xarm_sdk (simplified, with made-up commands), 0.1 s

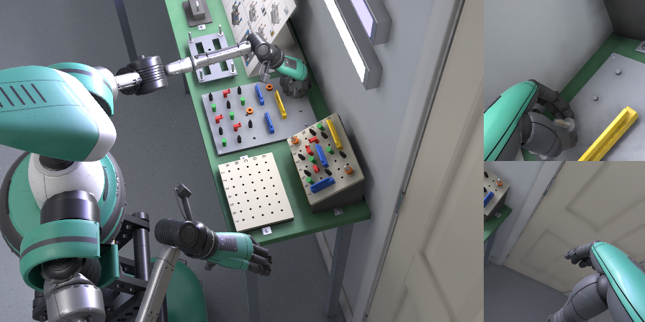R 350 -225 340, 0 0 -100, 100 0 0, 96, tips 15 -12 123, 21 106 124, 4 106 125, -13 107 122, -28 104 102. L 603 452 17, 1 0 -100, -98 19 -1, 19, tips 15 -29 125, 24 -62 126, 7 -63 126, -10 -40 66, -21 -39 60. Base. Camera 336 -831 1652, 4 55 -84, 99 -14 -4
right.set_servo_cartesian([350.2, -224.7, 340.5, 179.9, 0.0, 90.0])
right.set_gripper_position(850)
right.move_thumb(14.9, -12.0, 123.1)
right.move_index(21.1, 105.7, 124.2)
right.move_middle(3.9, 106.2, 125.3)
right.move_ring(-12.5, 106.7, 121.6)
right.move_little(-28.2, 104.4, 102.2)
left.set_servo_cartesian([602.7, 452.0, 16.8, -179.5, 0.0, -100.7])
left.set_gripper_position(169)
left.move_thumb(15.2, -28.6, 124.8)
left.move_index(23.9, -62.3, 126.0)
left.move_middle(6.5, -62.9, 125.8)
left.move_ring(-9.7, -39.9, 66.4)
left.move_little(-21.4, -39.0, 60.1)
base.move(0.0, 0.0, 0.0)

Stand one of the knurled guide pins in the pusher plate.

right.set_servo_cartesian([350.3, -224.3, 340.5, 179.9, 0.0, 90.0])
right.move_thumb(14.9, -11.9, 123.1)
left.set_servo_cartesian([602.5, 452.1, 16.6, -179.5, 0.1, -100.7])
left.set_gripper_position(36)
left.move_thumb(15.7, -35.5, 122.7)
left.move_index(23.4, -58.5, 124.5)
left.move_middle(6.5, -60.0, 124.3)
left.move_ring(-9.7, -40.3, 65.4)
left.move_little(-21.4, -39.0, 58.6)
base.move(0.1, -0.1, 0.0)
